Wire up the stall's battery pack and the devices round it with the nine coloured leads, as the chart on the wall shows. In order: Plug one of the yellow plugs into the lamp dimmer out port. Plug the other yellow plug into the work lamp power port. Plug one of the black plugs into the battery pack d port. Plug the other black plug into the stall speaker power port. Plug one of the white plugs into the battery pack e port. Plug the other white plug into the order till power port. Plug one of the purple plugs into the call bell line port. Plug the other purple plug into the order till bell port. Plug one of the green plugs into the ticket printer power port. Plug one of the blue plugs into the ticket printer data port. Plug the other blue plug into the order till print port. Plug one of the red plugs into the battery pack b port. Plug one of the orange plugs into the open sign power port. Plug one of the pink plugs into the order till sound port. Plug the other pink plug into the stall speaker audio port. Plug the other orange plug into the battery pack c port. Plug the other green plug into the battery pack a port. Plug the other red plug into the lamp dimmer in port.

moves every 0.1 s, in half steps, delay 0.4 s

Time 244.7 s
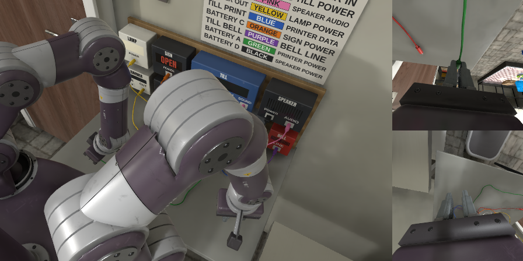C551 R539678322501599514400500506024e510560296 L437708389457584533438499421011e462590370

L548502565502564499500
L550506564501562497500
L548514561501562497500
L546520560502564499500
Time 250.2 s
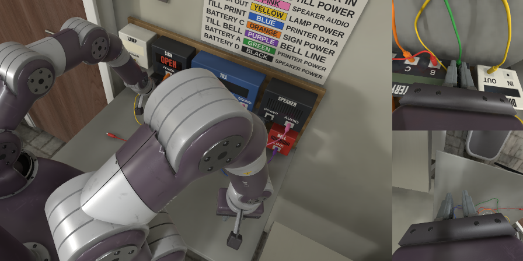C551 R539678322501599514400500506024e509560296 L482713456525585547412500548024e447607395

hold
L492490488
L483472471
L470462450500496500500
L456462430500490500500
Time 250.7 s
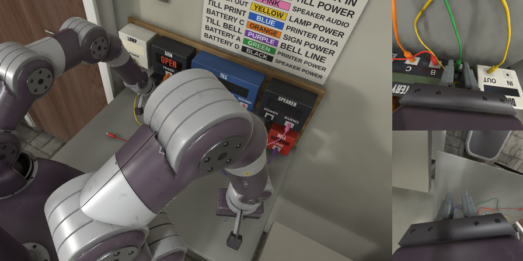C551 R539678322501599514400500506024e509560296 L482713456525585547412500548022e447607395

L449468429500476500500
L451476446500456500500
L452484462500444500500
L451490469501440502500
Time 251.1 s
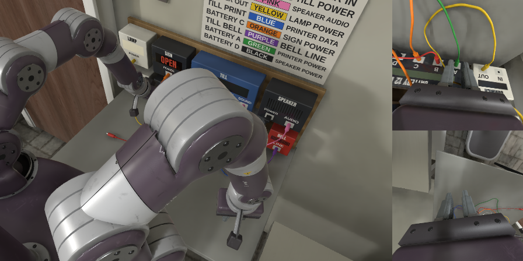C551 R539678322501599514400500506024e509560296 L476706446524584548411500545022e445596390

L451494469501440502500
L453496468501440502500
L453498468501438502500
L454502467501440502500
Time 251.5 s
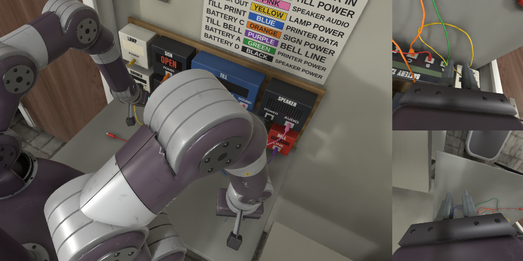C551 R539678322501599514400500506024e510560296 L466702437505584554400500509022e448589385

L455506464501440502500
L455512464501438502500
L455516464501438502500
L455518464501440502500
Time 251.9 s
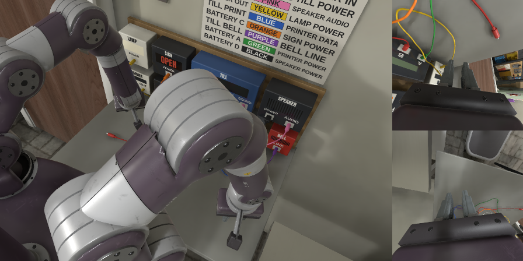C551 R539678322501599514400500506024e510560296 L456702430481583552406500465022e453588383

L457524463502442504500
L459536463502444504500
L468544471501456502500
L481546485500476500500
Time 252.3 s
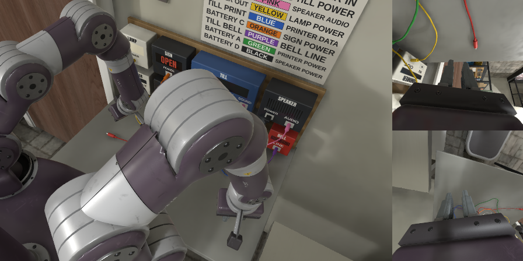C551 R539678322501599514400500506024e510560296 L447705423459583538431500427022e456591384

L490536494
L496518497500498500500
L499506498
hold
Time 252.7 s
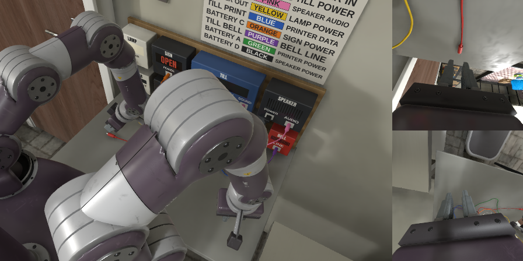C551 R539678322501599514400500506024e510560296 L441714417448582524458500409022e458601387

hold
L499500498
hold
hold
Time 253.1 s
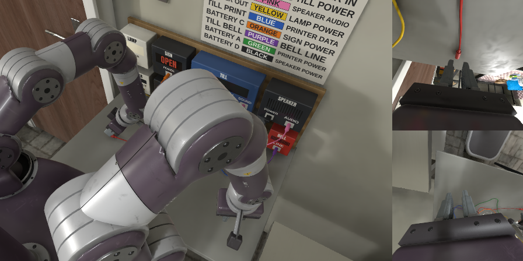C551 R539678322501599514400500506024e509560296 L440717417447582523459500409022e458603388

hold
L498510501
L499522503
L499522503
L501516502501500497500
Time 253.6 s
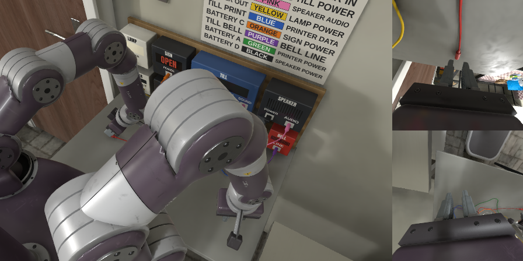C551 R539678322501599514400500506024e509560296 L440717417447582523459500409022e459604388

L500512500
L497512499
L499510498
L499506498500502500478
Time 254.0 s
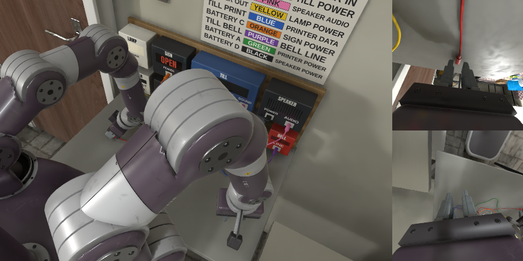C551 R539678322501599514400500506024e509560296 L441722417448582523459500409022e459608389

L499504498
hold
hold
L499502498
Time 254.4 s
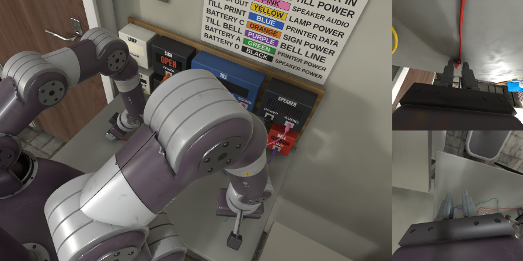C551 R539678322501599514400500506024e509560296 L441724417448582524458500409020e459610389

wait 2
L501472502500502500500
L503444510500508500500
L503438528500528500500
L503450541500548500500
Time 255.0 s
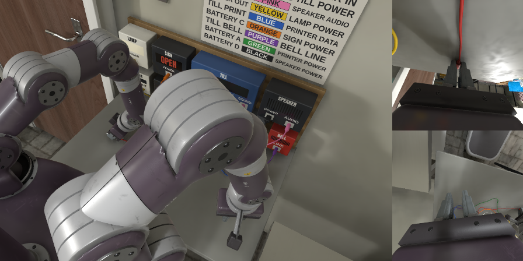C551 R539678322501599514400500506024e510560296 L441724417448582524458500409011e459610389

L505466546500558500500
L506478548500562500500
L504488547500564500500
L503494546502562499500
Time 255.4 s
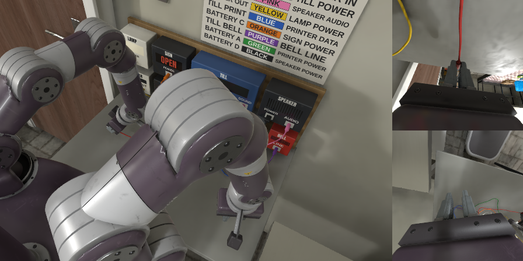C551 R539678322501599514400500506024e510560296 L442714422453582532445500417011e456599388

L504498543501562497500
L504498543499564498500
L502502544500564500500
L504504547501562497500
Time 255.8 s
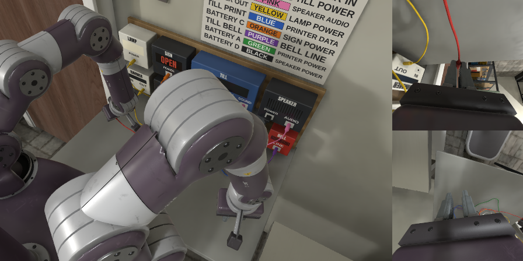C551 R539678322501599514400500506024e510560296 L443710432472582549413499451011e448596389

L503508550501562497500
L503510555499562498500
L507512568499556498500
L512508581502548499500
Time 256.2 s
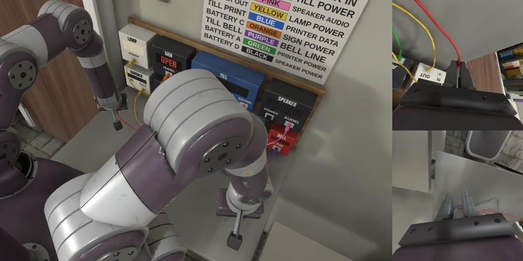C551 R539678322501599514400500506024e510560296 L444711442498582556400500497011e436597394

L514504573502530499500
L517498556
L517496534
L513494516
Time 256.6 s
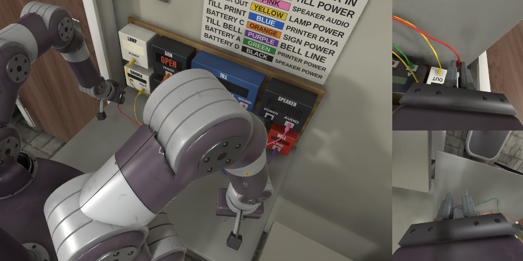C551 R538678322501599514400500506024e510560296 L445713456522583551408500539011e425603401

L507496505
hold
hold
hold
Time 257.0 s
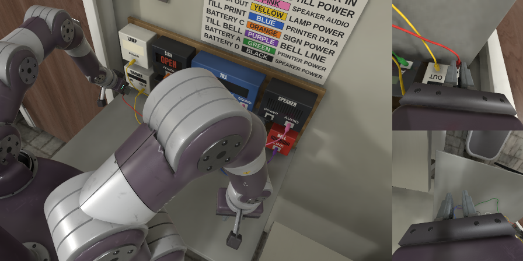C551 R538678322501599514400500506024e509560296 L449714467527583549412500548011e426606404

hold
hold
hold
L499496503
L498496505501502502500
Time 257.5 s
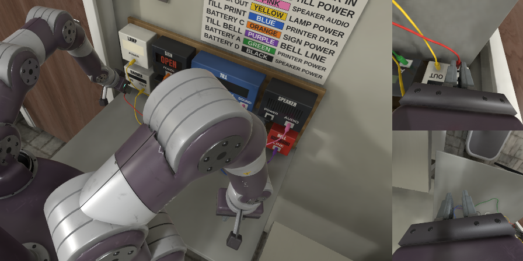C551 R538678322501599514400500506024e509560296 L449714467527582550412500547011e426606404

L496496509
L496494511
L497496508
L502496508
L504498509
L504498509
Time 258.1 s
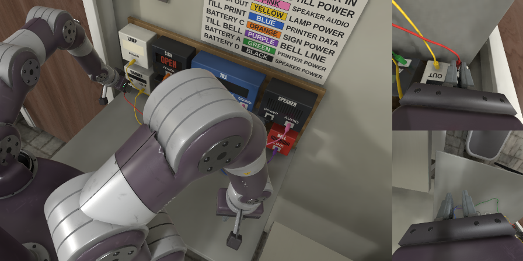C551 R538678322501599514400500506024e509560296 L449713469527583550412500548011e426606405

L504498509
L505498511
L507498514
L508498516
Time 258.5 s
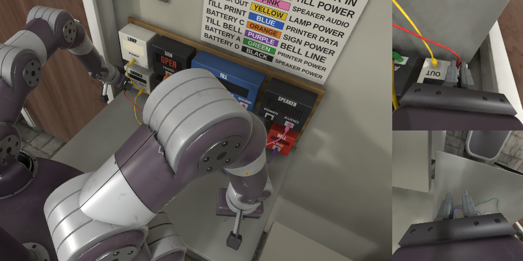C551 R538678322501599514400500506024e509560296 L449713471527583550412500548011e426607406

L509496518502500499500
L507496514
hold
L504496509
